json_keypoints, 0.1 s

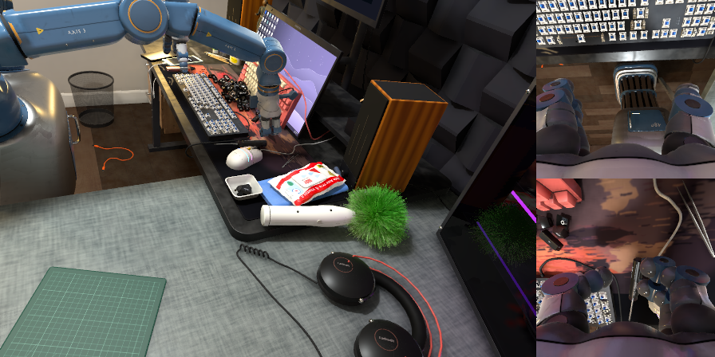R 692 -160 65, 16 10 -98, -12 -98 -12, 29, tips 0 -27 108, 15 25 109, -16 26 110. L 494 85 176, 0 0 -100, 0 -100 0, 115, tips 0 72 116, 15 -71 117, -15 -71 117. Camera 215 -976 583, 43 67 -60, 89 -43 16
{"right": {"points": [673.2, -172.7, 183.3, 694.9, -136.1, 68.4, 688.8, -184.7, 62.4], "thumb": [0.0, -26.6, 107.8], "index": [15.4, 24.9, 109.4], "middle": [-15.6, 25.7, 109.8]}, "left": {"points": [494.5, 85.0, 295.9, 494.4, 17.7, 175.9, 494.5, 152.3, 175.9], "thumb": [0.0, 72.0, 115.6], "index": [15.2, -70.7, 117.3], "middle": [-15.2, -70.7, 117.3]}}

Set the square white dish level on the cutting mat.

{"right": {"points": [672.0, -173.8, 183.8, 693.9, -135.7, 69.0, 687.4, -187.6, 62.6], "thumb": [0.0, -29.6, 107.8], "index": [15.4, 27.9, 109.4], "middle": [-15.6, 27.7, 108.8]}}
